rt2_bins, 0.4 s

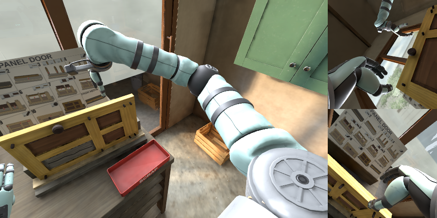R 562 -118 1182, 0 0 -100, 100 0 0, 57, tips 13 5 105, 20 74 106, 5 74 105. L 455 171 1087, 100 0 1, 1 43 -90, 23, tips 12 -21 104, 20 -57 105, 5 -57 105. Base. Head -35 38. Camera 90 -47 1457, 61 -46 -64, -57 -82 3

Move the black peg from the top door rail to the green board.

0 130 127 127 128 128 128 74 128 128 128 128 128 128 128 128 128 129 127 128 128 128 128 181 128 128 128 128 128 128 128 128 128 128 128 128 128 128
